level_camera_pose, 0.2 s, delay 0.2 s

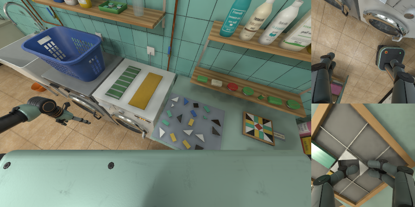R 753 785 -20, 0 100 0, 82 0 57, 20, tips 0 -19 130, 12 17 131, -12 17 131. L -511 643 228, 0 100 0, 100 0 0, 126, tips 0 75 145, 12 -74 147, -12 -74 147. Base. Camera 801, 0 87 50, 100 0 0
R688696245500600500582500557020t500500500i500500500m500500500 L372661307500600500600500500126t500500500i500500500m500500500 B500500500

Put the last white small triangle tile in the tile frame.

R688694245t500499500
